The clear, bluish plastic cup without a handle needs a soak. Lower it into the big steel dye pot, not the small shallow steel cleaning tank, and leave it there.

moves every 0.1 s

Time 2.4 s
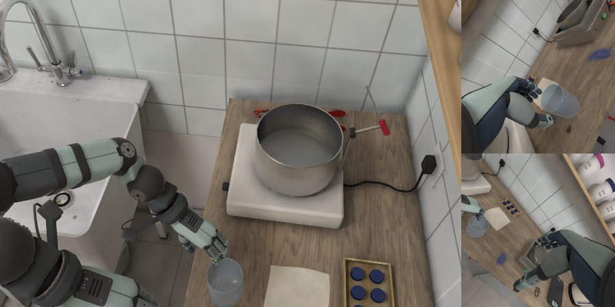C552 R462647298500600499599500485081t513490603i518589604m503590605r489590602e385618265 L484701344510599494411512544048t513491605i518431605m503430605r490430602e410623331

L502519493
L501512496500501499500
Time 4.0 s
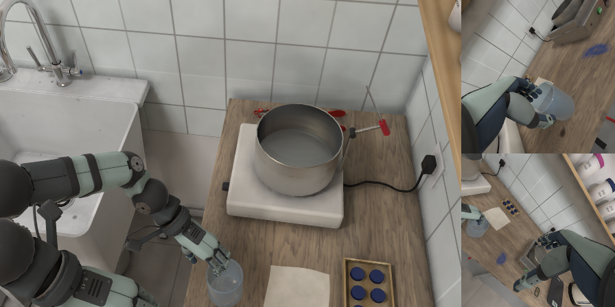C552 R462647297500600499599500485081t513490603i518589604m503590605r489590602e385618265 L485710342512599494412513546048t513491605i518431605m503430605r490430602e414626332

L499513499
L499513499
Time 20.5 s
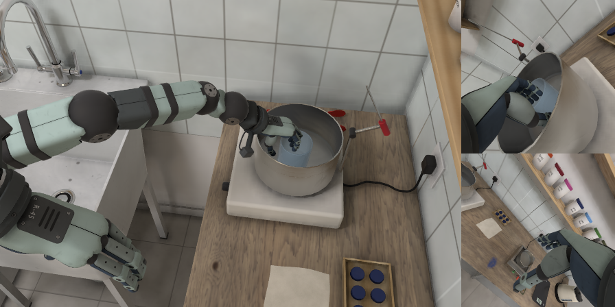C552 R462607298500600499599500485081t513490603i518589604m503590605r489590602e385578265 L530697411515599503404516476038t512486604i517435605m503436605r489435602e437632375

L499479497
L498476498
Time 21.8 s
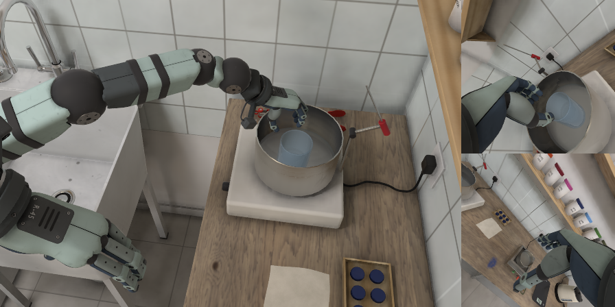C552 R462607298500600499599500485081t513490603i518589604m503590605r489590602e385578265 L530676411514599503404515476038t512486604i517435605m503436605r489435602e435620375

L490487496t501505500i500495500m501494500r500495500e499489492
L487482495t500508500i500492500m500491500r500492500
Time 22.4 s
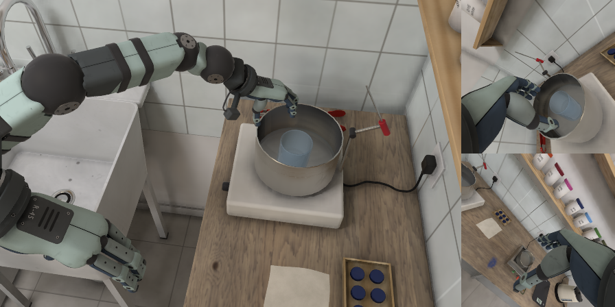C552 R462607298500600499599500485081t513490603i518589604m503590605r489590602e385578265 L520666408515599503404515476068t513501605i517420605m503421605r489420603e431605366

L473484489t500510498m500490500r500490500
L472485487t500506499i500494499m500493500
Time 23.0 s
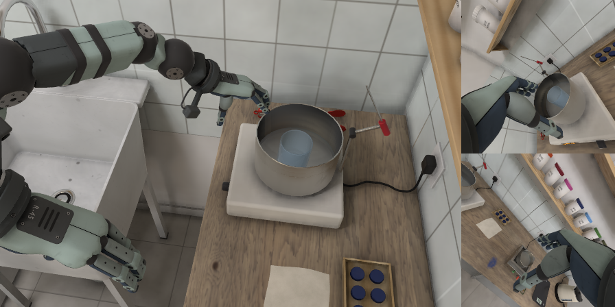C552 R462607298500600499599500485081t513490603i518589604m503590605r489590602e385578265 L504657401515599503404515476081t512510603i517411604m503411605r489410603e421589353

L472491489
L474491490
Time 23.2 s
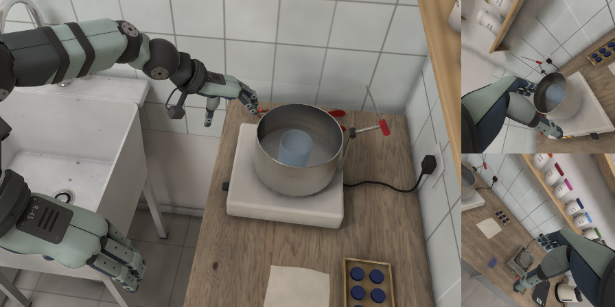C552 R462607298500600499599500485081t513490603i518589604m503590605r489590602e385578265 L497655398515599503404515476081t512510603i517411604m503411605r489410603e417585350

L476492490
L480494491
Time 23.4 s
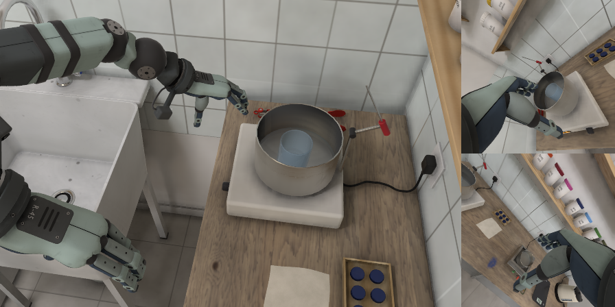C552 R462607298500600499599500485081t513490603i518589604m503590605r489590602e385578265 L493654397515599503404515476081t512510603i517411604m503411605r489410603e414583347

L484495492500500500500
L490497495
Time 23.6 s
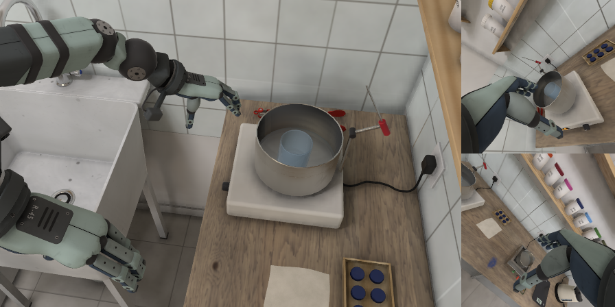C552 R462607297500600499599500485081t513490603i518589604m503590605r489590602e385578265 L488653394515599503404515476081t512510603i517411604m503411605r489410603e411581345

L496498498
hold
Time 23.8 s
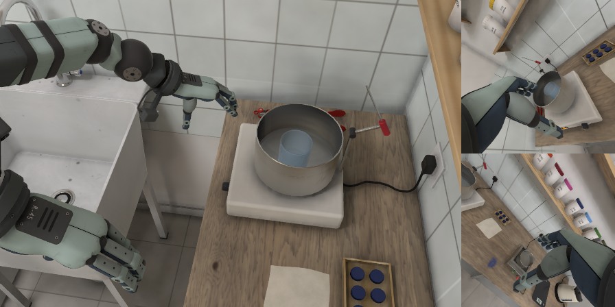C552 R462607297500600499599500485081t513490603i518589604m503590605r489590602e385578265 L487652394515599503404515476081t512510603i517411604m503411605r489410603e411581345

hold
hold
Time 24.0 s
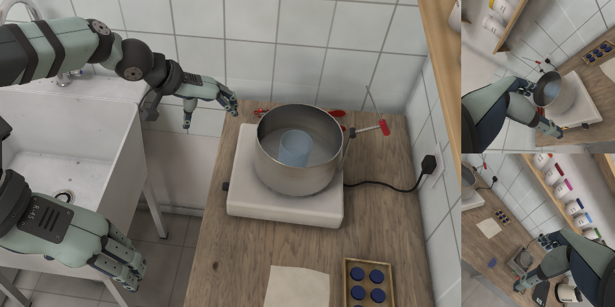C552 R462607298500600499599500485081t513490603i518589604m503590605r489590602e385578265 L488652394515599503404515476081t512510603i517411604m503411605r489410603e411581345

hold
hold
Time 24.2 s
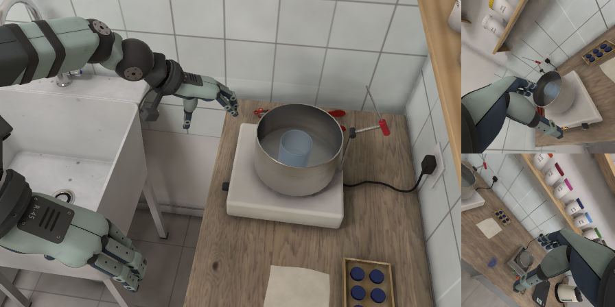C552 R462607298500600499599500485081t513490603i518589604m503590605r489590602e385578265 L488652394515599503404515476081t512510603i517411604m503411605r489410603e411581345

hold
hold
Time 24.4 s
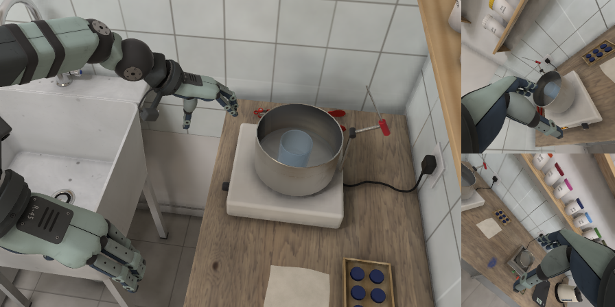C552 R462607298500600499599500485081t513490603i518589604m503590605r489590602e385578265 L488652394515599503404515476081t512510603i517411604m503411605r489410603e411581345

hold
hold
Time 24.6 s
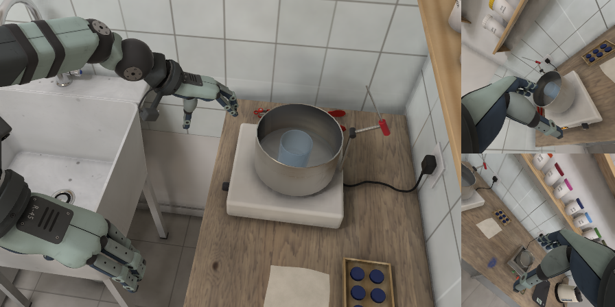C552 R462607298500600499599500485081t513490603i518589604m503590605r489590602e385578265 L488652394515599503404515476081t512510603i517411604m503411605r489410603e411581345

done
